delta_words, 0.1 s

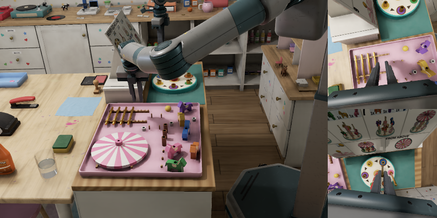R -41 614 1688, 0 100 0, 32 0 95, 9. L -150 704 1310, 3 96 27, 99 0 -10, 20. Base. Camera 1570, -3 50 86, 100 5 0

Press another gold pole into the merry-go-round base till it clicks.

R right 0 close 9 L left 29 down 18 near 11 tipnear 12 ccw 1 tipleft 1
